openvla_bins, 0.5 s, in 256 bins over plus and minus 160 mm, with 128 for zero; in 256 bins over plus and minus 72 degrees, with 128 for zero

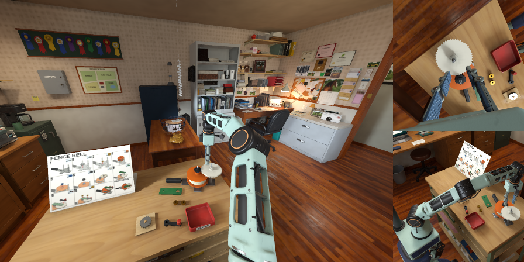R 67 176 824, -1 92 39, -1 39 -92, 47. Camera 683, 0 -92 -39

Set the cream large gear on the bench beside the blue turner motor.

150 137 137 128 128 128 86
